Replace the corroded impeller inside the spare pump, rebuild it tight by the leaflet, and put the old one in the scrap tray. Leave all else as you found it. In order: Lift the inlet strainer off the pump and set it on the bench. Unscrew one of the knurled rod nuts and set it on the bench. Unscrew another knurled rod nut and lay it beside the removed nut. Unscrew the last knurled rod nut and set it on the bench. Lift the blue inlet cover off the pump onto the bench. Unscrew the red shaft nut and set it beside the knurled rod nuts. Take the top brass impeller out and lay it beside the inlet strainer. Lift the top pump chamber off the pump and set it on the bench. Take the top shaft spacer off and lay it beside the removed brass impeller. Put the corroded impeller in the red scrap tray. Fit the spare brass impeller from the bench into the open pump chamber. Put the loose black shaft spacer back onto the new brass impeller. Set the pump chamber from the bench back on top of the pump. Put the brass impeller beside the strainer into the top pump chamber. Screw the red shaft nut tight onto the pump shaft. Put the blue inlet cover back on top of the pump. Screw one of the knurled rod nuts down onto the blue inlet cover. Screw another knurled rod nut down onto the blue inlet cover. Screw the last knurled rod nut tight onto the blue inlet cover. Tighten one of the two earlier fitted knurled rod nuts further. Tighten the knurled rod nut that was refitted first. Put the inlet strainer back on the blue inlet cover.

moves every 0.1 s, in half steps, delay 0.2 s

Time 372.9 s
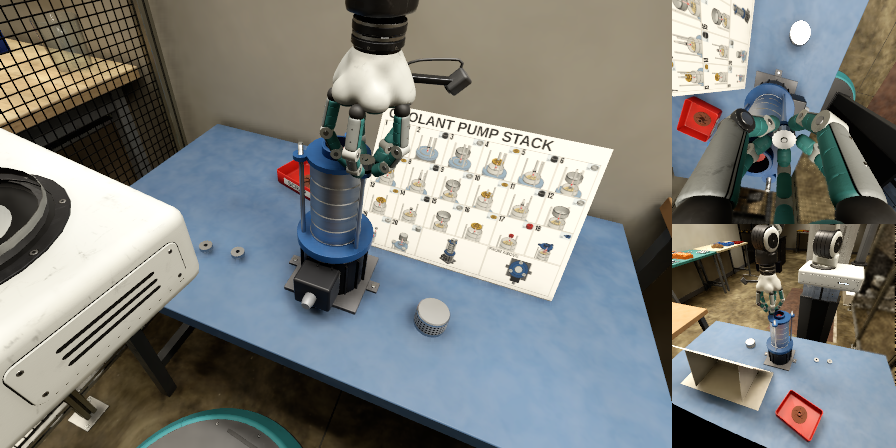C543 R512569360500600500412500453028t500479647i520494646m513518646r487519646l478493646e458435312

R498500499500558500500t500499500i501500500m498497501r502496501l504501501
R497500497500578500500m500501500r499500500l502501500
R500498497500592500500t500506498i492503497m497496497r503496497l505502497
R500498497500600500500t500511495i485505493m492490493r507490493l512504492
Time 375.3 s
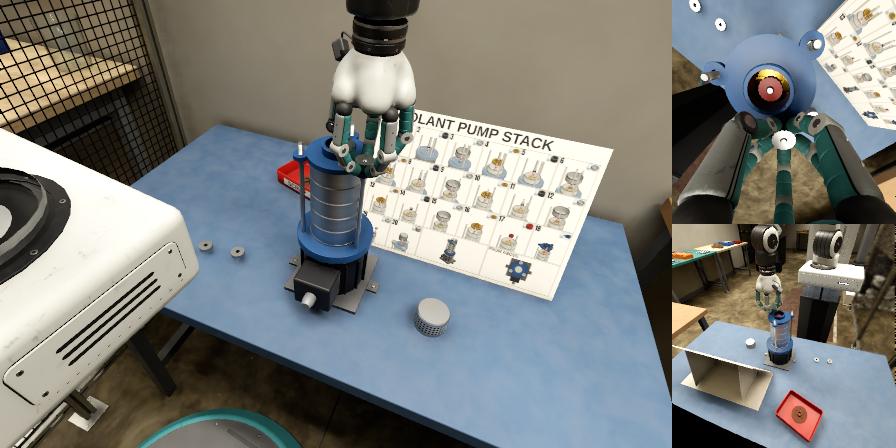C543 R512570360499600500581501441022t500481646i517494646m511515646r489516646l482495646e458435313

R498498496500606500500
R498498496500606500500
R498498496500604500500
R497498497500594500500
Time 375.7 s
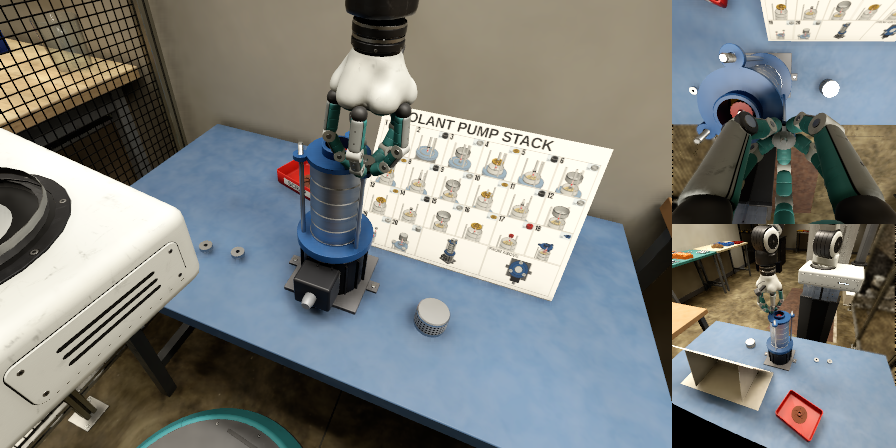C543 R512570360500600500514500401022t500481646i517494646m511515646r489516646l482495646e458435313

R498498499500584500500t500510495i486504492m494490494r508490494l512503494
R498498499500562500500t500504498i495501497m498496498r503497498l504501498
R498498499500540500500t500499500i501500500m500501500r499500500l500499500
R500498497500520500500r499500500l499499500
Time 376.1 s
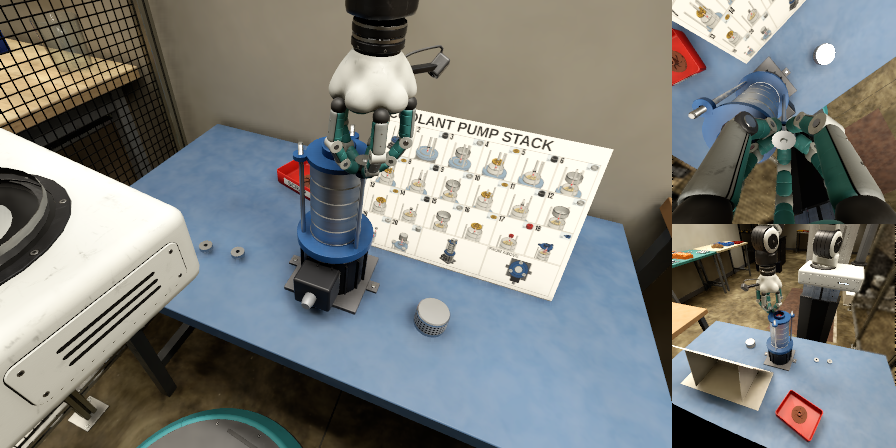C543 R512570360500600500450500414022t500481647i518494646m511515646r489516646l482496646e458435313

R500498497500508500500m499501500r499500500l499498500
Rt500500499i500501499m500501499r499500499l498498500
Rt500498499i502500499m501502499r498502499l496497500
Rt500497499i503500499m502503499r498503499l495496500
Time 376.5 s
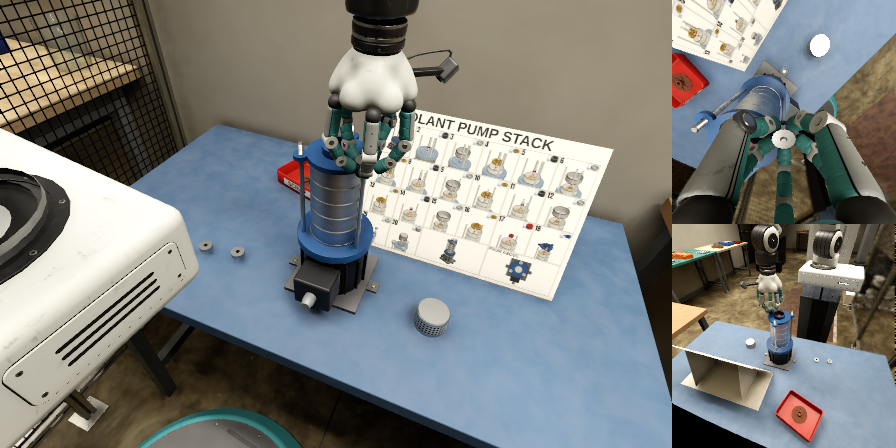C543 R512570359500600500439500421026t500479647i520493647m512517646r488517646l481497646e458435312

R498498499500494500500m501502500r498502500
R498494499500482500500t500499500m500500501r500500501l495495501
R500492500500464500500l495496502
R500494500500440500500r501499500
